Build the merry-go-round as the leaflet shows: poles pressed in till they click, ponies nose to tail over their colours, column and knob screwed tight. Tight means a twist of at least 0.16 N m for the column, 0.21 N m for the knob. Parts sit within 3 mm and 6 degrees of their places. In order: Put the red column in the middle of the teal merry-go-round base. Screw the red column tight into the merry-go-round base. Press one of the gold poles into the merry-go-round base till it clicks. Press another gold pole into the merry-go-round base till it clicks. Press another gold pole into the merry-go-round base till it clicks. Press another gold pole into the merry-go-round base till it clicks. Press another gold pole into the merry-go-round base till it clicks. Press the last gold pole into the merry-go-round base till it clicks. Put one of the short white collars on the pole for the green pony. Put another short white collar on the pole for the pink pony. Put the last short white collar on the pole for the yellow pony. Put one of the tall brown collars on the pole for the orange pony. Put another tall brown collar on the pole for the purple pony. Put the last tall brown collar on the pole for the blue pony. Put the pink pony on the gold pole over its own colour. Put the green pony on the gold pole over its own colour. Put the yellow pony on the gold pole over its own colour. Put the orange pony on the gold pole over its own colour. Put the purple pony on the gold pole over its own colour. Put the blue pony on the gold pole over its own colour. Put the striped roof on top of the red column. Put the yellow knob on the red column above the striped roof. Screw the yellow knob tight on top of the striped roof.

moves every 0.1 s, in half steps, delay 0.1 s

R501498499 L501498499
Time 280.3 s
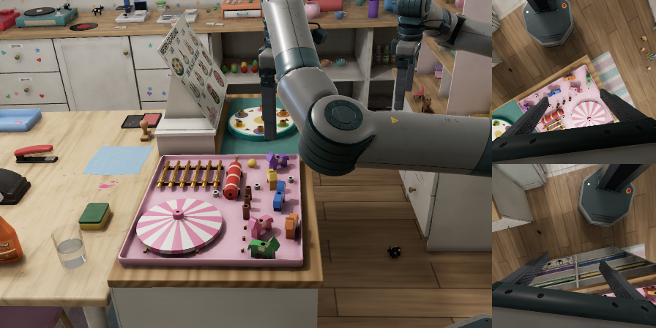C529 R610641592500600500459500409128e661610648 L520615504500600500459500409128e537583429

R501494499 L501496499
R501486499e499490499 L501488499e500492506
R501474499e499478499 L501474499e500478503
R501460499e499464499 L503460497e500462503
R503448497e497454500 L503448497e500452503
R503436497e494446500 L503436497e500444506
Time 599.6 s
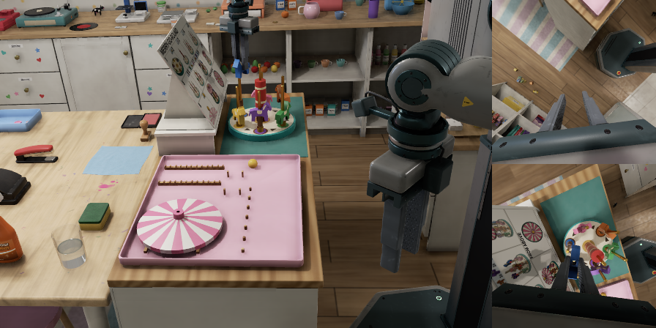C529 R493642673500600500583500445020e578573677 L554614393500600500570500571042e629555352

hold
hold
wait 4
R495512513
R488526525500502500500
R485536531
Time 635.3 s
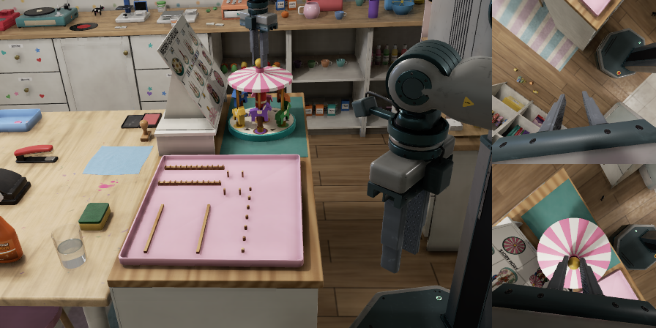C529 R509637666500600500567500426028e591555683 L555614392500600500570500571042e629554352

hold
hold
hold
R503498500
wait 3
R503498500500500500514
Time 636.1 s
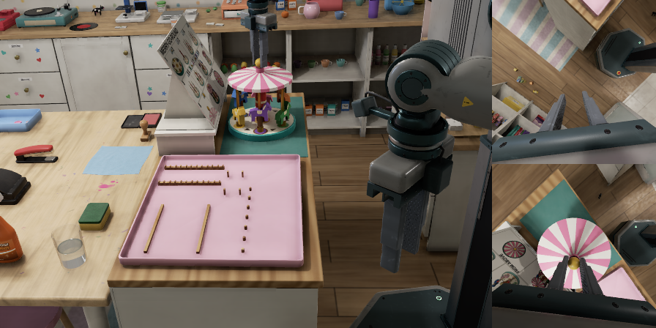C529 R509637666500600500565500424028e591554683 L554614393500600500570500571042e629554352

hold
hold
hold
R500498500500484500500
R500500500500442500500
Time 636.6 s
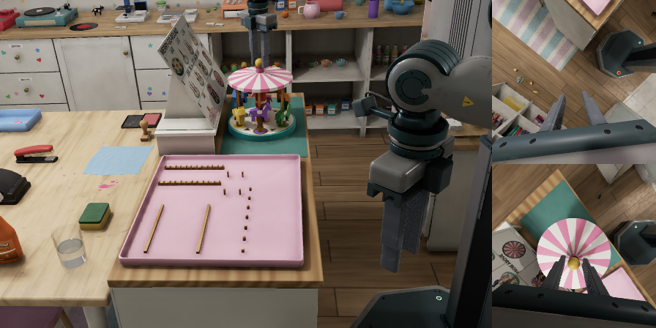C529 R509637666500600500565500424042e591554683 L555614393500600500570500571042e629554352

R501500501500402500500
R501500501500372500500
R500498500500358500500
R501498499500350500500
R501498499500348500500
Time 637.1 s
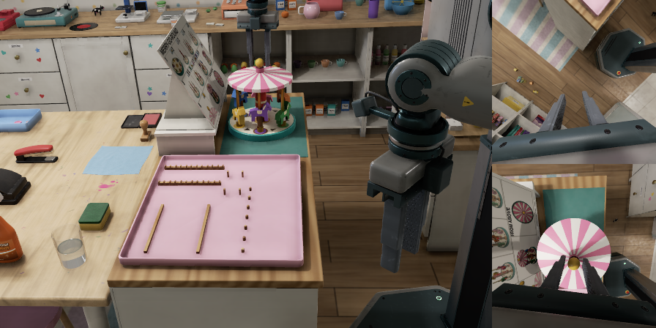C529 R509637666501600500597499477042e591555683 L555614393500600500570500571042e629554352

R500498497499348501500
R500498497499348501500
R500498497499346501500
R501498499501346501500
R503498497501346501500
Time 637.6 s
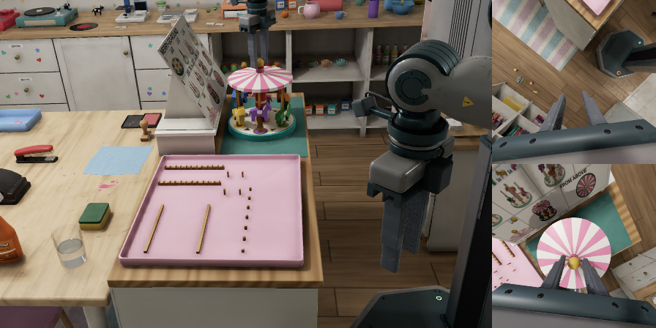C529 R509637666500600500559500581042e591555683 L555614393500600500570500571042e629554352

R503498497500348500500
R503498497500348500500
R503498497500346500500
R503498497500346500500
R503498500500346500500
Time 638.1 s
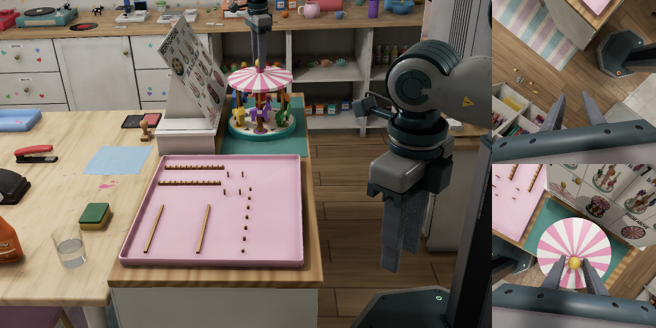C529 R509637665500600500457500590042e591555683 L554614393500600500570500571042e629554352

R503498500500348500500
R503498500500348500500
R503496500500348500500
R503496500500346500500
R503496500500346500500
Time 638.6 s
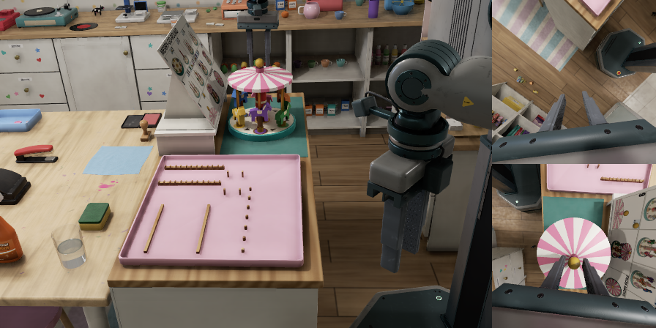C529 R509637665500600500400500505042e591555683 L555614393500600500570500571042e629554352

R501498499500346500500
R501498499500348500500
R501498499500348500500
R503498500500348500500
R503498500500358500500
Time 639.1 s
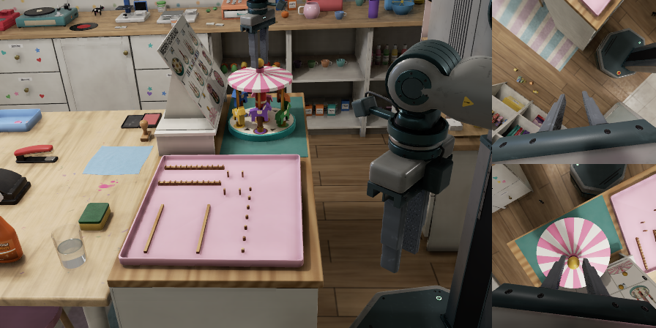C529 R509637665500600500448499415042e591555683 L555614393500600500570500571042e629554352

R503498500500398500500
R503496500500444500460
R503498500500478500460
R503498500500494500465
hold
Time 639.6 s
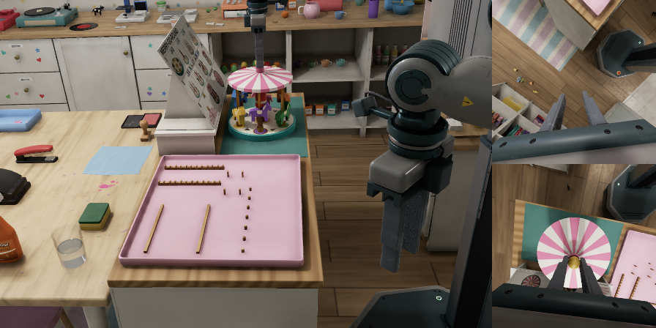C529 R509637666500600499500499400028e591555683 L554614393500600500570500571042e629554352

R503498497500510500500
R501500499500552500500
R501500499500596500500
R501500499500630500500
R501500499500644500500
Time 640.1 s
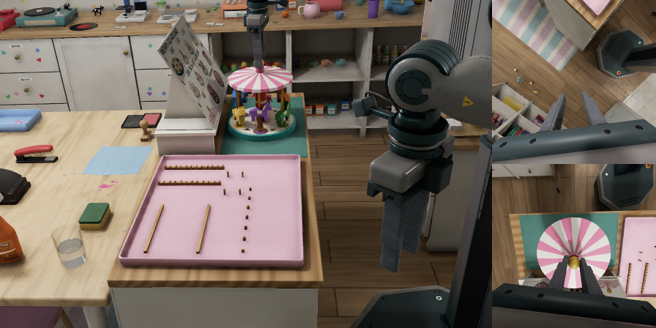C529 R509637666500600499469499405028e591555683 L555614393500600500570500571042e629554352

R501500499500650500500
R503500500500652500500
R503500500500652500500e496498501
R501500499500652500500
R501500499500652500500
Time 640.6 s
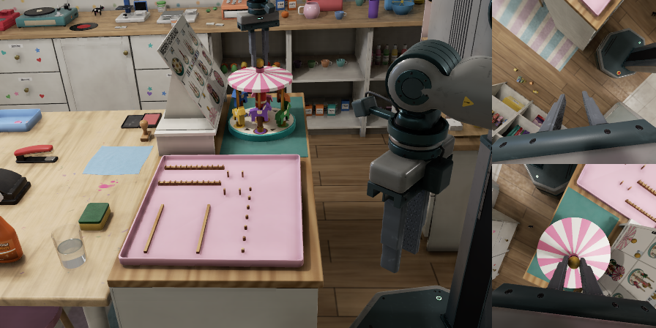C529 R509637666500600500405499469028e591555683 L555614393500600500570500571042e629554352

R501500499500652500500
R503500497500652500500
R504500499500652500500
R503500500500652500500
R503500500500652500500
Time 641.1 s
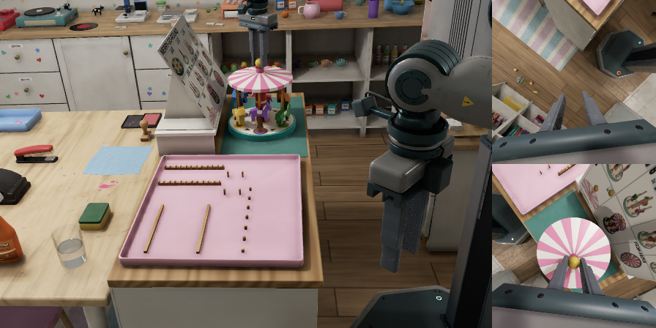C529 R509637666500600500427499568028e591555683 L554614393500600500570500571042e629554352

R503500500500652500500
R503500500500654500500
R503500500500654500500
R501500499500652500500
R501500499500652500500
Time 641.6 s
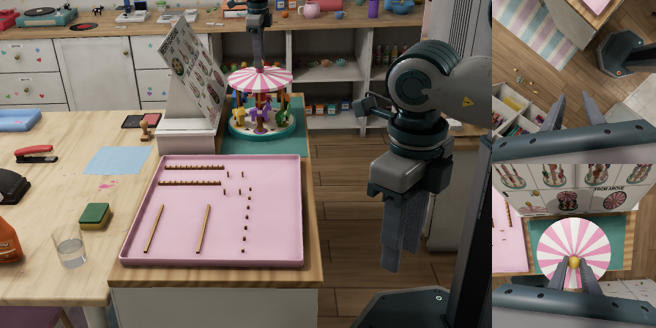C529 R509637666500600501535499594028e591555683 L555614393500600500570500571042e629554352

R501500499499652501500
R501500499499652501500
R503500497500652500500
R503502497500652500500
R503502497500652500500
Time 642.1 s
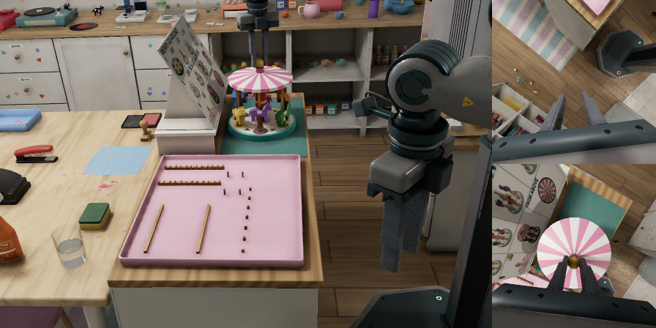C529 R509637666500600500599500515028e591556683 L555614393500600500570500571042e629554352

R503502497500652500500
R503500497500642500500
R503500497500600500500
R503500497500556500500
hold
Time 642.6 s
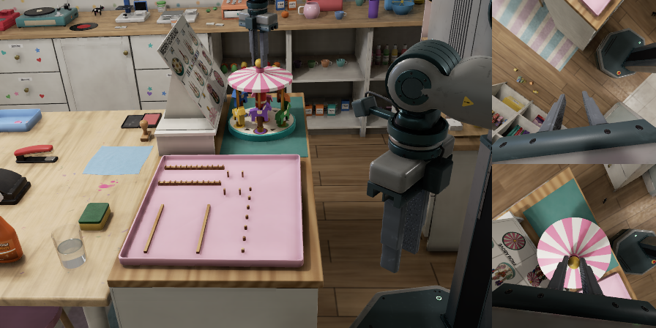C529 R509637666500600500572500430028e591556683 L554614393500600500570500571042e629554352

hold
hold
hold
R501498499500500500500
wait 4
R503498500500500500500
hold
hold
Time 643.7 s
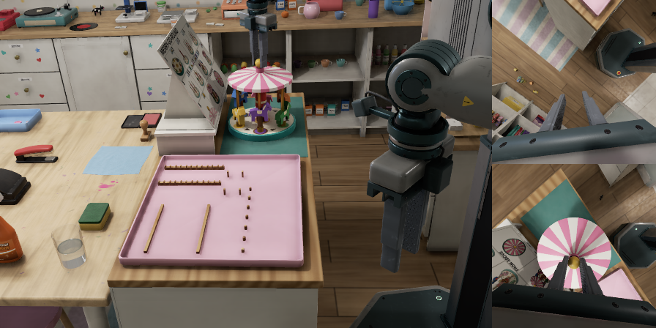C529 R509637666500600500567500426028e591556683 L555614393500600500570500571042e629554352

hold
R501498499500500500515
R501498499500500500514
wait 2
R503498500500488500500
R503500500499450501500
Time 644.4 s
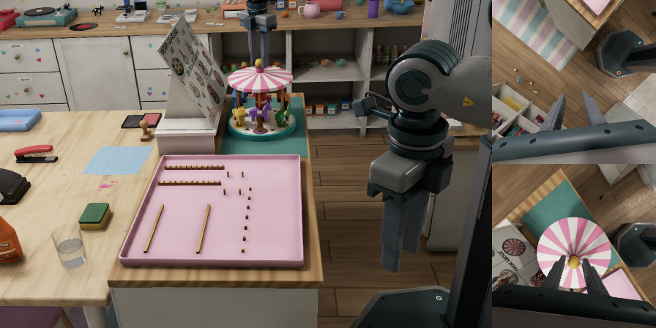C529 R509637666500600500567500426042e591556683 L555614393500600500570500571042e629554352

R504500499499412501500
R504500499500382500500
R503500497500364500500
R501500499500354500500
R501498499500350500500
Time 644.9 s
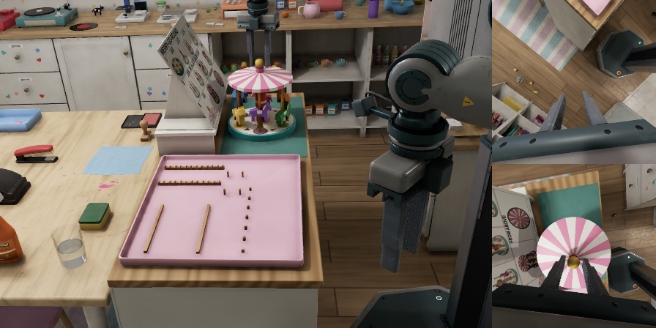C529 R509637666500600500597500475042e591556683 L555614393500600500570500571042e629554352

R501496499500348500500
R501496501500346500500
R501498501500346500500
R501498501499346501500
R500498500499348501500
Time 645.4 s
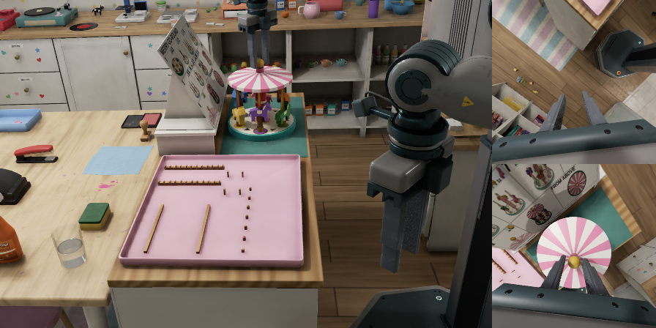C529 R509637666501600500569499573042e591556683 L555614393500600500570500571042e629554352

R500498500499348501500
R501498501500348500500
R503498500500346500500
R503498500500346500500
R501498499500346500500
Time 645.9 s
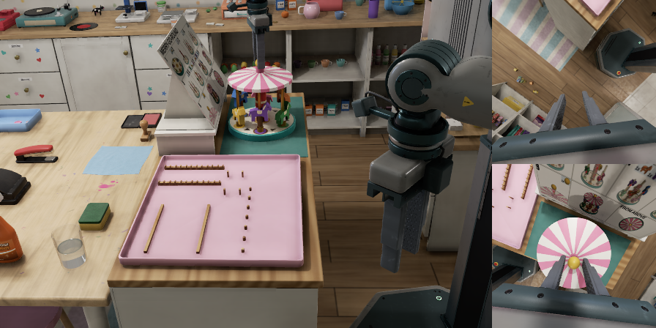C529 R509637666500600500480500598042e591556683 L555614393500600500570500571042e629554352

R501498499500348500500
R501498499500348500500
R503498500499346501500
R504496499499346501500
R504496499500346500500
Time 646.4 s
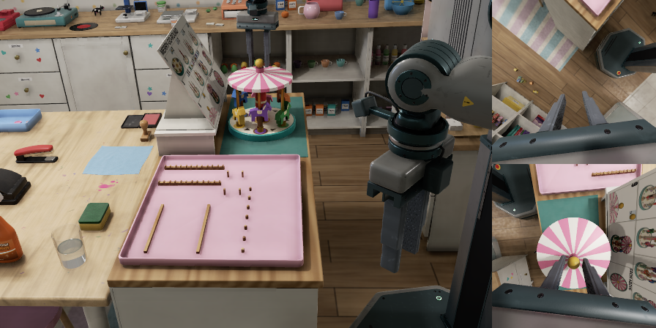C529 R509637666500600500402500518042e591556683 L554614393500600500570500571042e629554352

R501498499500348500500
R501498499500348500500
R501500501500348500500
R503498500500346500500
R503498500500350500500
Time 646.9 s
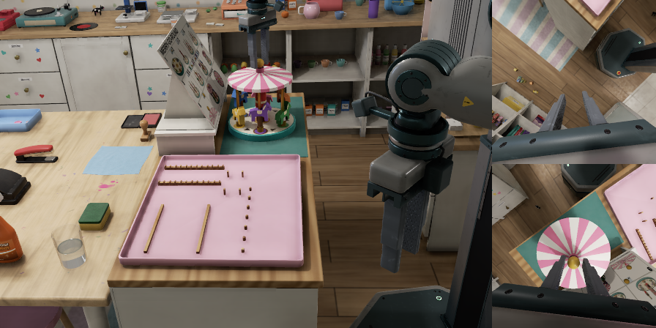C529 R509637666500600500437500422042e591556683 L554614393500600500570500571042e629554352

R503498500500386500500
R503498500500432500460
R503500500500470500460
R503498500500490500460
hold
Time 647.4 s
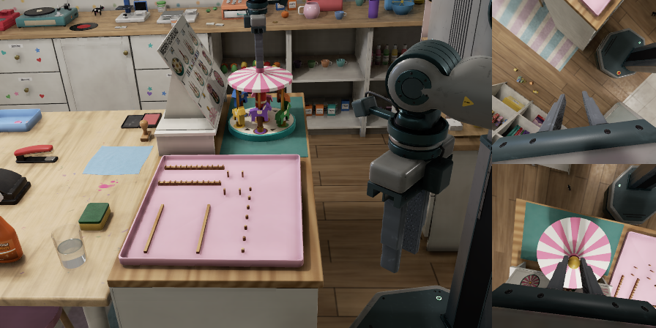C529 R509637666500600500502500400029e591556683 L555614393500600500570500571042e629554352

R501500499500502500500
R501500499500538500500
R503502500500584500500
R503502500500622500500
R501500499500642500500
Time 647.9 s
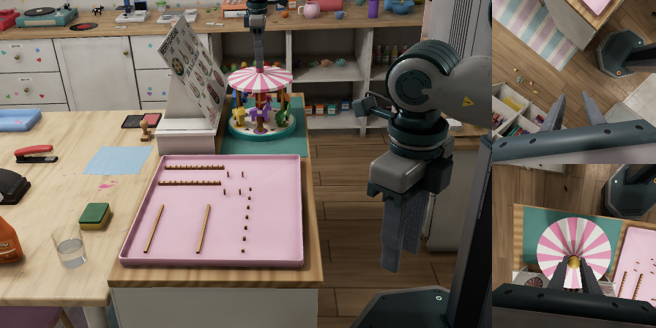C529 R509637666500600500487500401028e591556683 L555614393500600500570500571042e629554352

R501500499500650500500
R503500500500652500500
R504500499500652500500
R504500499500652500500
R504502499500652500500
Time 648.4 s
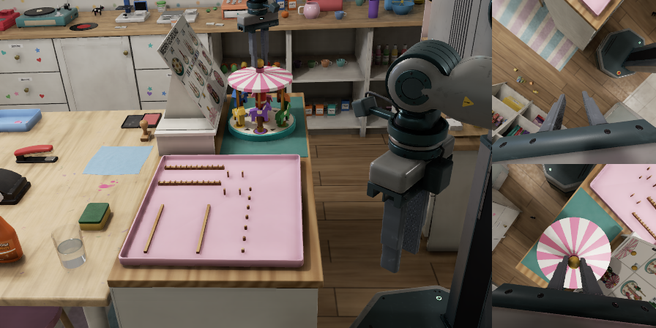C529 R509637666500600500409500459028e591556683 L555614393500600500570500571042e629554352

R504502499500652500500
R501502499500652500500
R501502499500652500500e492500500
R501502499500652500500
R503502500500652500500
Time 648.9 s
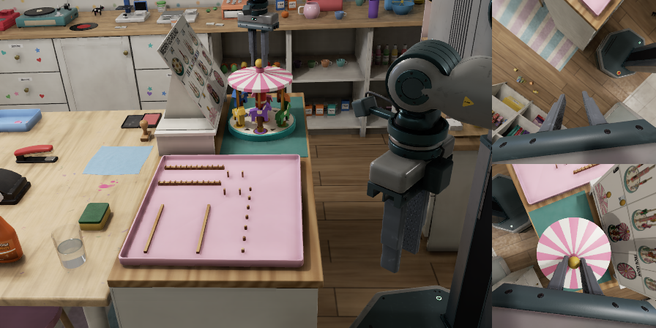C529 R509637666500600500420500560028e591556683 L555614393500600500570500571042e629554352

R503502500500654500500
R503502500500654500500
R504502499500652500500
R504502499500652500500
R504502499500652500500
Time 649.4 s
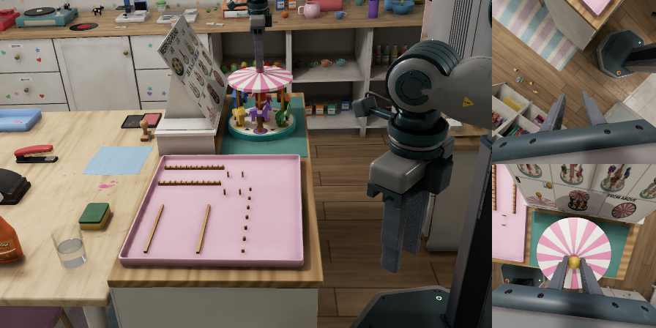C529 R509637666500600500504500600028e591556683 L555614392500600500570500571042e629554352

R504502499500652500500
R503502497500652500500
R503502497500652500500
R501502499500652500500
R501502499500652500500
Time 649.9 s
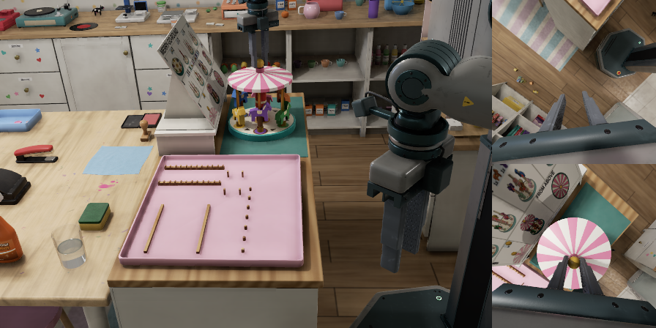C529 R509638666500600501594500535028e591556683 L555614393500600500570500571042e629554352

R501502499499652501500
R503502500499650501500
R503502500499614501500
R503502500500568500500
hold
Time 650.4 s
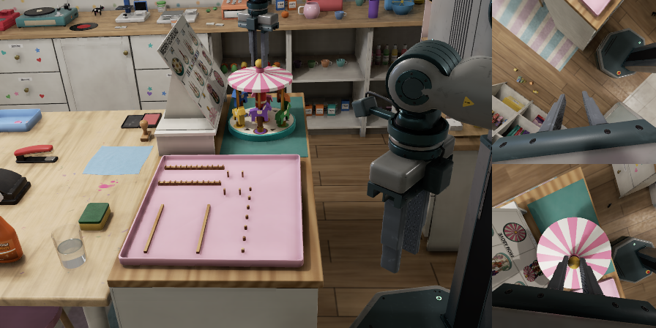C529 R509638666500600500579500439028e591556683 L555614392500600500570500571042e629554352

hold
hold
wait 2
R503498500500500500500
hold
hold
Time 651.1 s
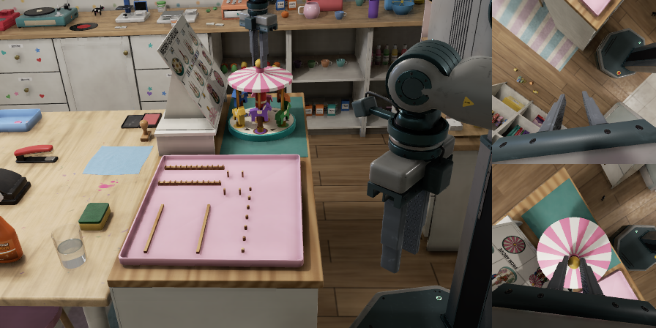C529 R509638666500600500570500429028e591556683 L555614392500600500570500571042e629554352

hold
R503498500500500500514
hold
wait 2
R501498499500490500500
R501500499500452500500
